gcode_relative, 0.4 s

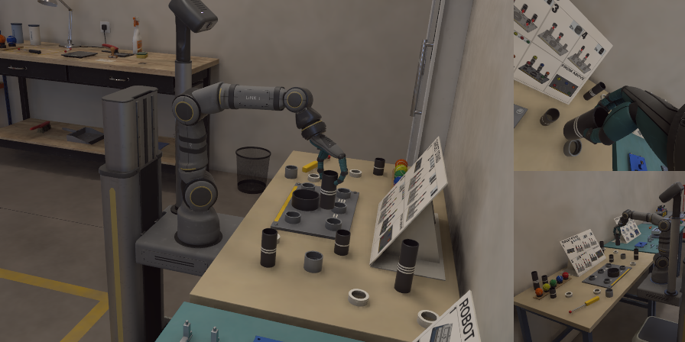R 456 -85 229, 0 0 -100, 93 -36 0, 33, tips 13 16 104, 18 62 105, 4 62 106. Base. Camera 585 -1310 701, -24 90 -36, 96 28 5

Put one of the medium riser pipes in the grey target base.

G91 G1 X5.5 Y86.2 Z-29.4 A0.1 B0.2 C9.6 S18.5
